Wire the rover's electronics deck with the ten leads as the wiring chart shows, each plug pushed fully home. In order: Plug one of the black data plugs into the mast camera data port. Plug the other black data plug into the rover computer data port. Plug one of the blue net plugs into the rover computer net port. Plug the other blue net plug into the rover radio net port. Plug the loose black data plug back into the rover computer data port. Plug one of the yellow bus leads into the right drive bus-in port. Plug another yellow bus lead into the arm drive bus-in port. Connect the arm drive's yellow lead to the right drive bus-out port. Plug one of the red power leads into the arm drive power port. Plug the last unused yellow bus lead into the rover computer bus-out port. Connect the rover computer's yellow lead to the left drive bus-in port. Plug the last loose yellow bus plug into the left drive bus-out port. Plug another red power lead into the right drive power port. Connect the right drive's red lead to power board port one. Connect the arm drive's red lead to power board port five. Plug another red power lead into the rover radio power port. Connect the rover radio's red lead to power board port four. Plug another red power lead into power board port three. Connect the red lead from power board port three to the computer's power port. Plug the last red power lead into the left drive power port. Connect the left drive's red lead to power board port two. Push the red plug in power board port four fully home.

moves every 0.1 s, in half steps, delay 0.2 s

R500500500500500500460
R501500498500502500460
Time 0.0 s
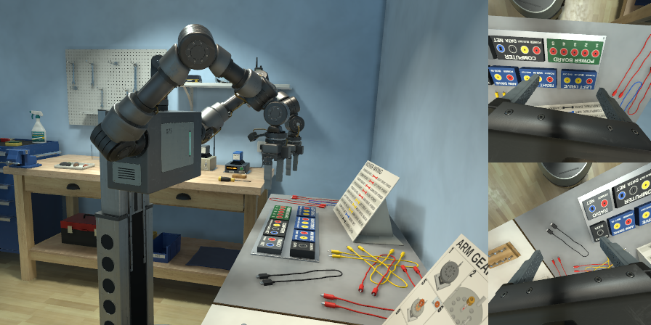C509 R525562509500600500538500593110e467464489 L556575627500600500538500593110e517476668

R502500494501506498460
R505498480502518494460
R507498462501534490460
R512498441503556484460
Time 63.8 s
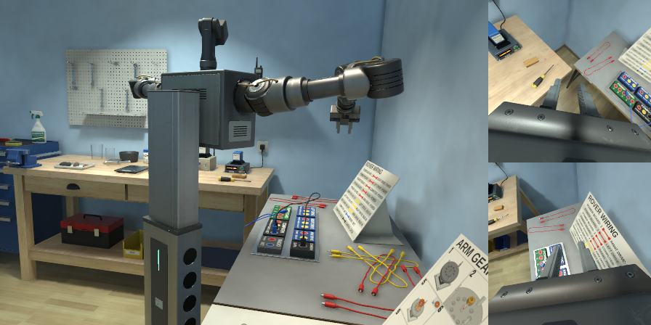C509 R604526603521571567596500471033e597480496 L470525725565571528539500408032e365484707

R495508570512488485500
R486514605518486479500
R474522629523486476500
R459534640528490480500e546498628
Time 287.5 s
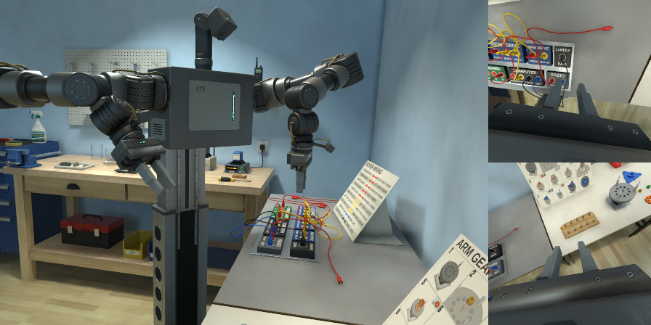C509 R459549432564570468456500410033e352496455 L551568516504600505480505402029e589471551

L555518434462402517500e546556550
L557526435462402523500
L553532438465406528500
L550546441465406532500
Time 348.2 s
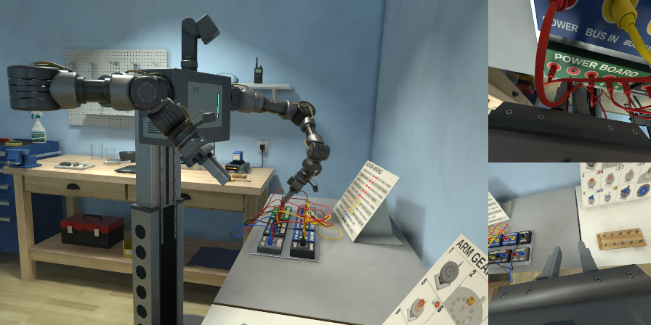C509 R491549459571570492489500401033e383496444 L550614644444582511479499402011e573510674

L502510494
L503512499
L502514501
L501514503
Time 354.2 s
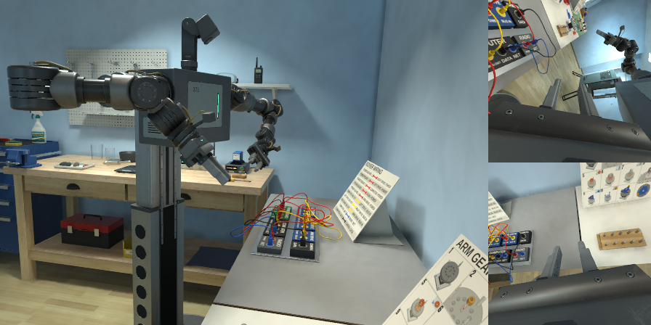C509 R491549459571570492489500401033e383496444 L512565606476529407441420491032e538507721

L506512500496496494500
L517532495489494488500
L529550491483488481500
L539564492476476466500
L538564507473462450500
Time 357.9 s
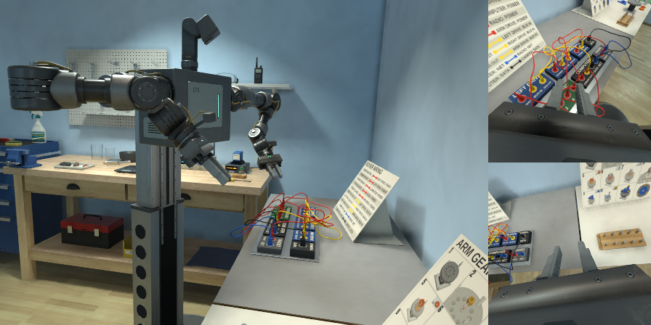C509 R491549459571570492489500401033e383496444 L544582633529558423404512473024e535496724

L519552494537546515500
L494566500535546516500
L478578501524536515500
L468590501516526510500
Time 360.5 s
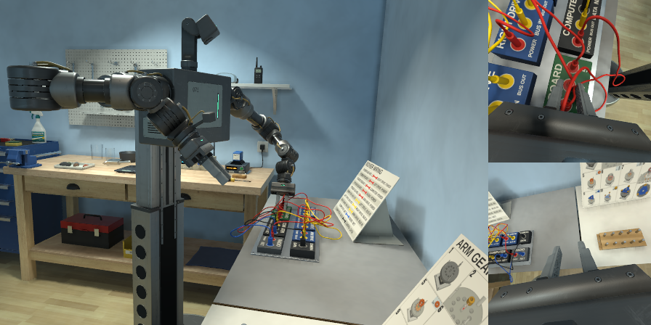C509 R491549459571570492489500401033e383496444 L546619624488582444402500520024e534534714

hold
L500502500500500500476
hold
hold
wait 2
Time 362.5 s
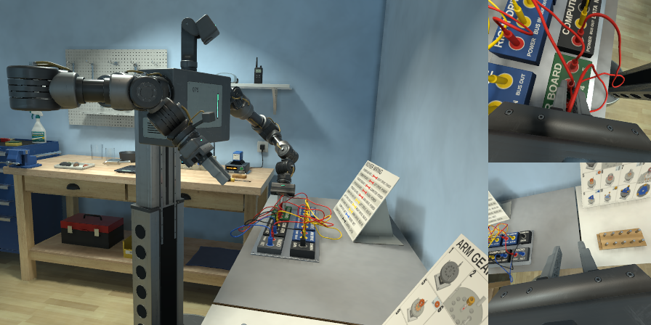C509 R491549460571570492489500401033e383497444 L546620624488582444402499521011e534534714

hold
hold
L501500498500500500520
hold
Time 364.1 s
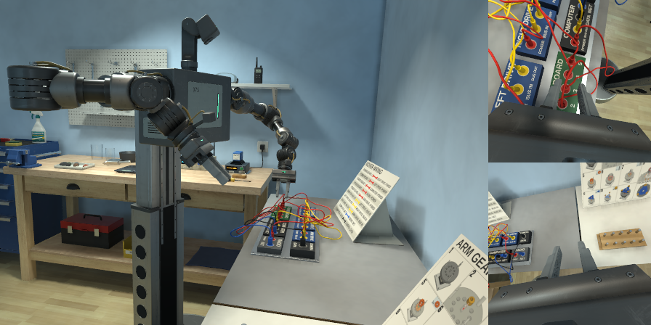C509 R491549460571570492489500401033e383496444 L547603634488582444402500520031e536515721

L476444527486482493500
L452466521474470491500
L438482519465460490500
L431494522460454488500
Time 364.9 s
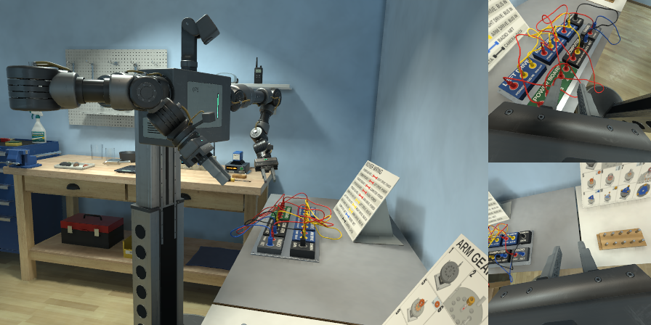C509 R491549459571570492489500401033e383496444 L532591644520559422402510482031e536491723

L431606516453474494500
L444590510463480498500
L463562504475488498500
L478538501487492500500
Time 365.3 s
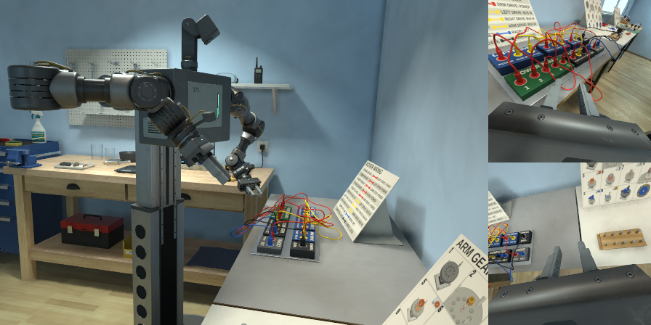C509 R491549460571570492489500401033e383496444 L519611650540529413409504459031e515530726

L492520499494496500500
hold
L500504500500500500500
hold
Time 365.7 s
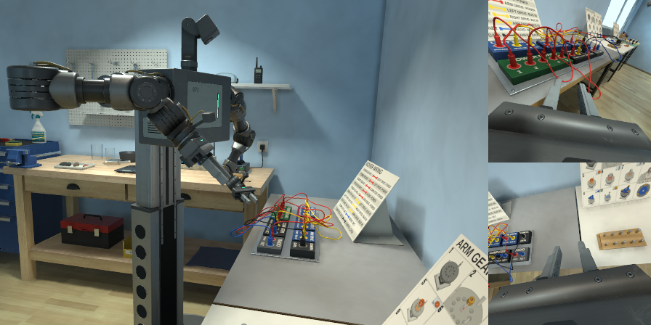C509 R491549459571570492489500401033e383496444 L515618650544520413411500455031e502544723

hold
L500484500500500500540
L500466500500500500540
L499440502500500500540
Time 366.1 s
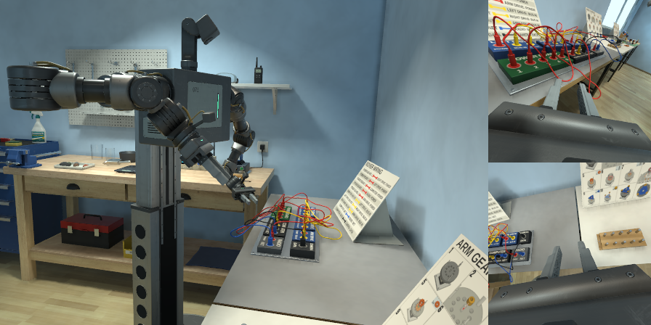C509 R491549459571570492489500401033e383496444 L515617650544520413411500455031e503544723

L500422506500500500537
L505418521500498500500
L511426540e518430527
L519432566498498499500e507426528
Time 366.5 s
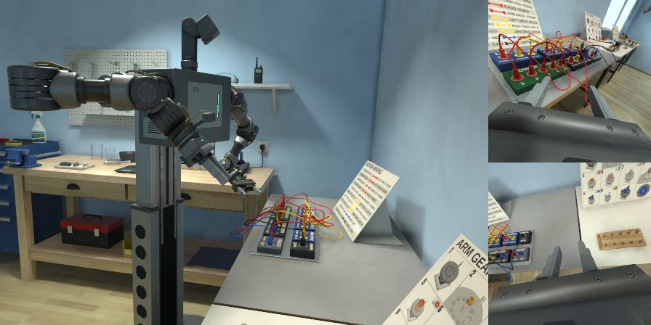C509 R491549459571570492489500401033e383496444 L515606651544521413411500455078e506537726

L527436588e503426527
L523462593
L515494584498502499500
L507512558e475502506
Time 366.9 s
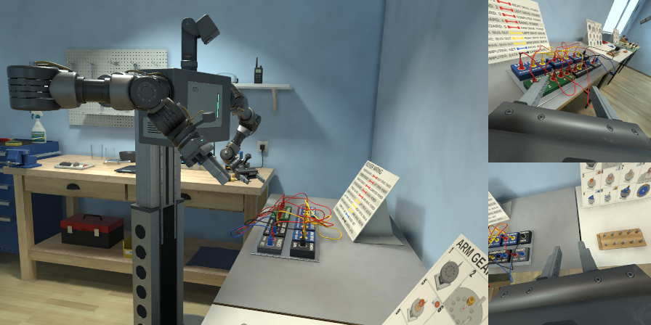C509 R491549459571570492489500401033e383496444 L519593664545521413411500454079e510523731

L505514534500502500500e477504507
L501510515
L501504504
hold
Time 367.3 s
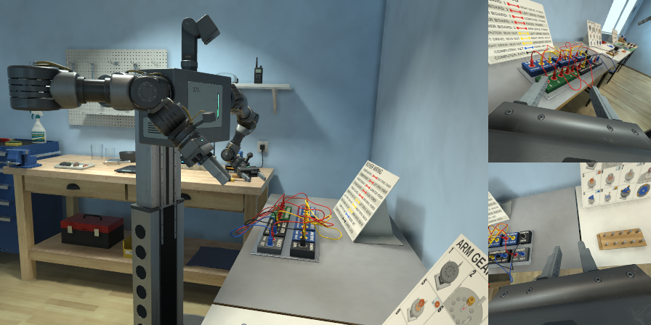C509 R491549460571570492489500401033e383496444 L521595674544521413411500455079e507520732

hold
hold
hold
hold
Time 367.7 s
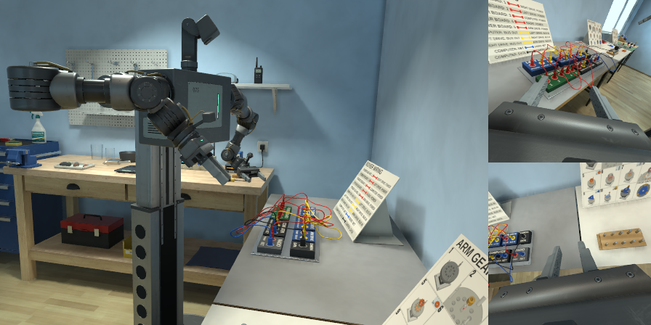C509 R491549459571570492489500401033e383497444 L521595674544521413411500455079e506520733

hold
hold
hold
hold
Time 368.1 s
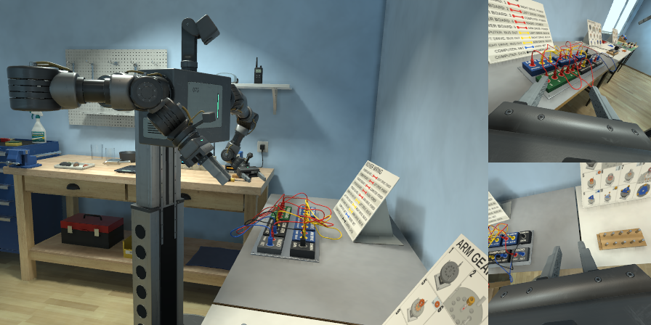C509 R491549459571570492489500401033e383497444 L521595674544521413411500455079e506520733

done
